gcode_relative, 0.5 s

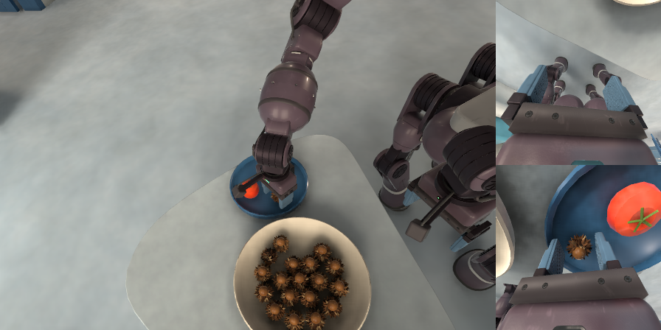R 625 -205 433, 3 1 -100, 18 -98 -1, 53. L 452 78 583, 0 0 -100, 0 -100 0, 94. Camera 804 179 1113, -18 -59 -78, -88 46 -15

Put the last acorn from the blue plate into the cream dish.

T1 G91 G1 X0.0 Y0.0 Z0.0 A0.0 B0.0 C0.0 S29.8
